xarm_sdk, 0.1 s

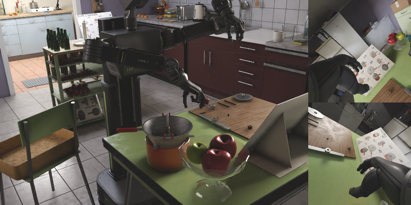R 558 -10 166, 0 0 -100, 62 78 0, 48, tips 13 9 105, 20 69 106, 5 70 106, -8 34 55, -18 33 50. L 522 258 399, 25 -5 -97, -95 17 -26, 42, tips 12 -12 104, 20 -66 105, 5 -67 105, -8 -34 55, -18 -33 50. Camera 1502 -818 671, -78 51 -37, 56 83 -4
right.set_servo_cartesian([558.1, -10.4, 166.5, -179.9, 0.0, 141.3])
right.set_gripper_position(506)
right.move_thumb(12.8, 9.0, 104.6)
right.move_index(20.1, 69.5, 105.6)
right.move_middle(5.4, 69.7, 105.5)
right.move_ring(-8.1, 33.7, 55.2)
right.move_little(-17.5, 32.9, 49.7)
left.set_servo_cartesian([522.4, 257.8, 399.4, -165.0, -0.3, -100.2])
left.set_gripper_position(441)
left.move_thumb(12.5, -12.0, 104.4)
left.move_index(20.3, -66.3, 104.9)
left.move_middle(5.4, -66.5, 105.1)
left.move_ring(-8.4, -33.8, 55.1)
left.move_little(-18.2, -32.6, 50.1)

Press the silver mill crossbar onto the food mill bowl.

right.set_servo_cartesian([534.2, 56.9, 148.7, -179.9, 0.0, 149.4])
right.move_thumb(12.8, 9.3, 104.6)
right.move_index(20.1, 69.3, 105.6)
right.move_middle(5.4, 69.5, 105.5)
right.move_ring(-8.1, 33.7, 54.5)
right.move_little(-17.3, 32.9, 49.9)
left.set_servo_cartesian([522.4, 257.8, 399.3, -165.0, -0.4, -100.2])
left.set_gripper_position(442)
left.move_middle(5.4, -66.4, 105.1)
left.move_ring(-8.3, -33.6, 54.4)
left.move_little(-18.0, -32.6, 50.1)
